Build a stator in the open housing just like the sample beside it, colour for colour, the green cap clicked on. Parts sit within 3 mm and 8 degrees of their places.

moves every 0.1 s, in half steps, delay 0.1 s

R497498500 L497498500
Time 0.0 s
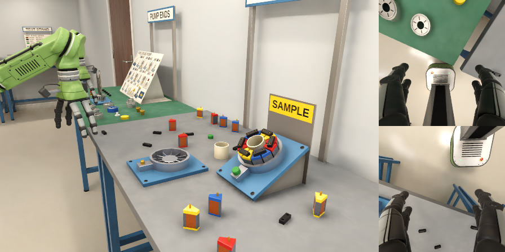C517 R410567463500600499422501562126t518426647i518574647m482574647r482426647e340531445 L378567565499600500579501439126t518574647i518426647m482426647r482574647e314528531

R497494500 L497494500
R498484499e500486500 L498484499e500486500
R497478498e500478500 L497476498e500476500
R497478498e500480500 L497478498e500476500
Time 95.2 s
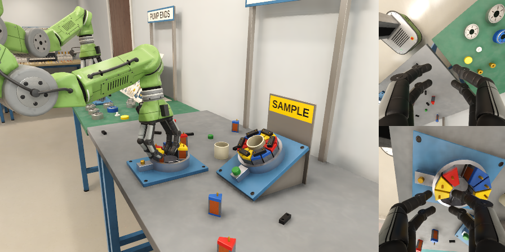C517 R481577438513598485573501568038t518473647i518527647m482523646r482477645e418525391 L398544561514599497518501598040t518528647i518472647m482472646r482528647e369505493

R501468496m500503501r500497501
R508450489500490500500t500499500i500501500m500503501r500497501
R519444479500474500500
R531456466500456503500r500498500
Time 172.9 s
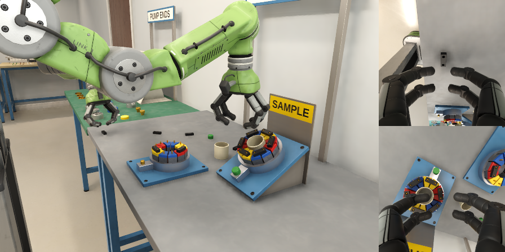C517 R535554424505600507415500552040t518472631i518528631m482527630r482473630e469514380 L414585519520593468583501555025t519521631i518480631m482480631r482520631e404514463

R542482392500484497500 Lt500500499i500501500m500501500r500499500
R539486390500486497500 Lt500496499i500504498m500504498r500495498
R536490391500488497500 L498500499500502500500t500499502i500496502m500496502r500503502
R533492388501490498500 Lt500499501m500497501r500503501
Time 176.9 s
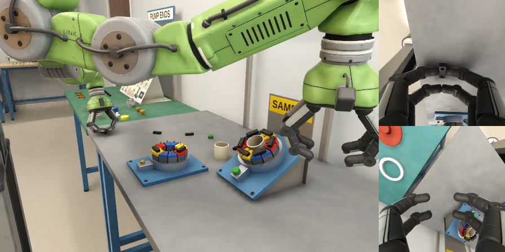C517 R552543351506599511407501536040t518472631i518528631m482527630r482473630e478505363 L415591519520593468584501555008t519512630i518488630m482494629r482506629e404517464

L551474514502498501500t500498499
L573472522
L590470529502498501500
L600466532502496501500
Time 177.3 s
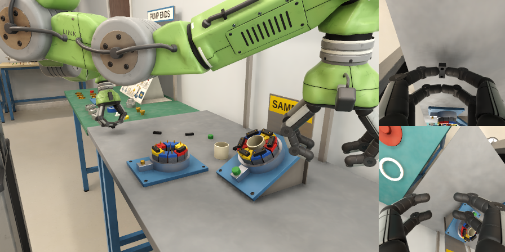C517 R552543351506599511407501536040t518472631i518528631m482527630r482473630e478505363 L428585523519593469583501556008t519512630i518488630m482494629r482506629e406517468

L604460530504494501500
L606454526504494501500i500504498m500503499r500497499e529488535
L606450524504492501500t500497498i500505497m500504498r500496498
L607452512504490501500i500506497
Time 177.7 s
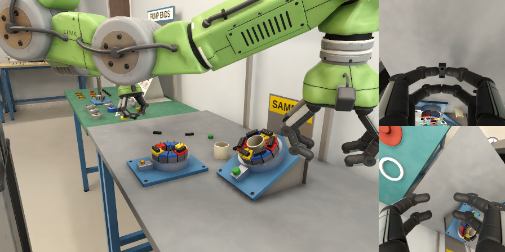C517 R552543351506599511407501536040t518472631i518528631m482527630r482473630e478505363 L450576529518594472581502558008t519512630i518488630m482494630r482506630e412515476

L603460492504488501500t500496498m500505497r500495497
L600466470504486501500
L591470447503484500500
L579476426501482498500m500505498r500495498
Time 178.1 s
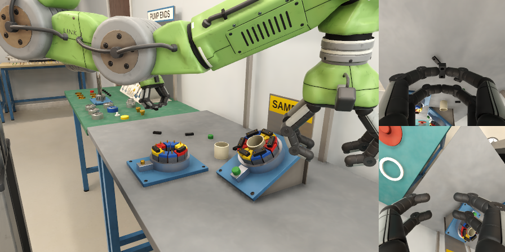C517 R552543351506599511407501536040t518472631i518528631m482527630r482473630e478505363 L472569527518596477576502565008t519512630i518488630m482494629r482506629e418515477

L566486410501478498500
L553490401500474497500
L542492395498472499500
L532496393497470498500
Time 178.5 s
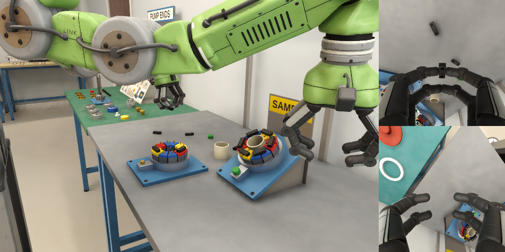C517 R552543351506599511407501536040t518472631i518528631m482527630r482473630e478505363 L486566508522596481564501577008t519512630i518488630m482494630r482506630e416519467

L527502389498468496500
L524506387496466495500e456516459
L520504385496466495500
L514502383496466495500
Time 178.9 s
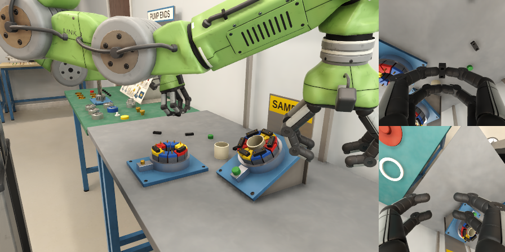C517 R552543351506599511407501536040t518472631i518528631m482527630r482473630e478505363 L493566485527595486544500590008t519512630i518488630m482494630r482506630e407523459

L511502380496466495500
L504500380496466495500
L495498379497468493500
L484498384497472493500
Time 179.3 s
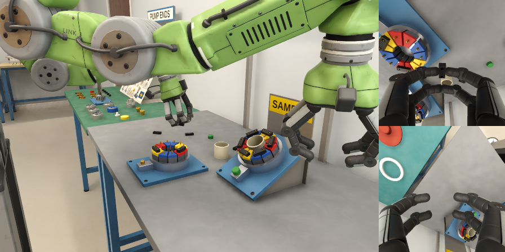C517 R552543351506599511407501536040t518472631i518528631m482527630r482473630e478505363 L496566460533594493521500598008t519512630i518488630m482494630r482506630e399525457

L473500393496476495500
L469508412498480496500
L471522430497488498500
L479530453497494498500
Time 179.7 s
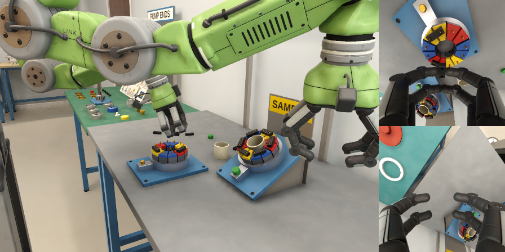C517 R552543351506599511407501536040t518472631i518528631m482527630r482473630e478505363 L492567439537593498504500600008t519512630i518488630m482494630r482506630e395527460

L489532477
L495524494i500505498m500504498r500496498
Lt500498499i500503499m500502499r500498499
Lt500498500
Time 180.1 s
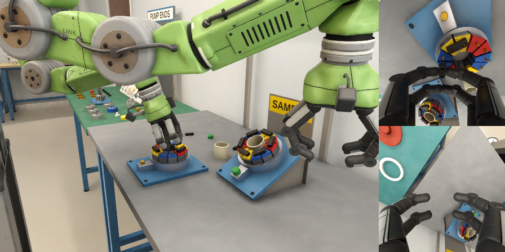C517 R552543351506599511407501536040t518472631i518528631m482527630r482473630e478505363 L490573435538593498503501600008t519512630i518488630m482494630r482506630e394528461

hold
hold
hold
hold
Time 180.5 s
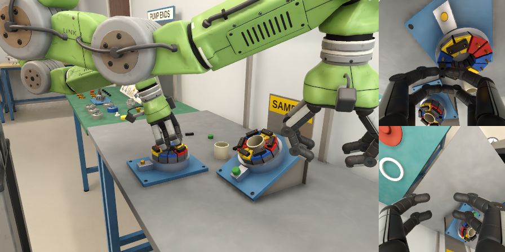C517 R552543351506599511407501536040t518472631i518528631m482527630r482473630e478505363 L490573435538593498503501600008t519512631i518488630m482494630r482506630e394528461

L496500502
hold
hold
L499498502
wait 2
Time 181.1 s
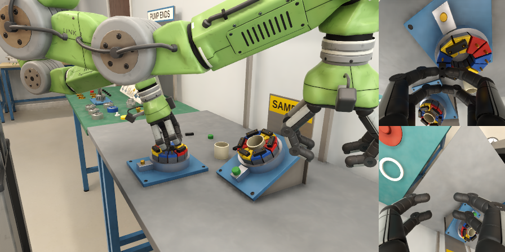C517 R552543351506599511407501536040t518472631i518528631m482527630r482473630e478505363 L490573435538593498503501600008t519512631i518488630m482494630r482506630e393528461

L496500502500498500500
L495502504500496500500
L496504502500496500500
L497506500
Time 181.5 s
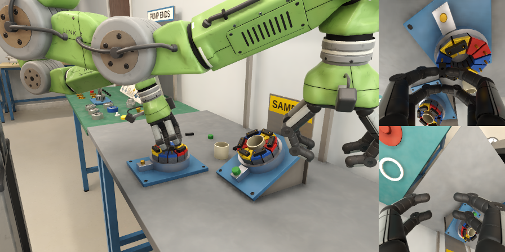C517 R552543351506599511407501536040t518472631i518528631m482527630r482473630e478505363 L489573435538593498501501600008t519512631i518488630m482494630r482506630e393528461

L497508500
L496508502
L497508500
L497508500
